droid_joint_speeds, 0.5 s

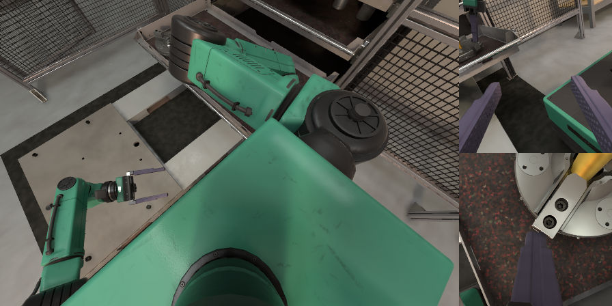R joints 92 -10 122 118 -49 -61 85, 288 -431 68, 37 -19 -91, -47 -88 0, 0. L joints 25 31 -38 71 118 -98 65, 321 63 80, -50 -85 -18, -82 53 -20, 80. Torso joints 438. Camera 75 -35 628, 28 -25 -93, -69 -72 -1

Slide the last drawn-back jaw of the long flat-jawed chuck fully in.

[-0.03, 0.09, -0.05, -0.18, -0.09, 0.03, 0.10, 1.00, 0.00, 0.00, 0.00, 0.00, 0.00, 0.00, 0.00, 0.00, 0.000]
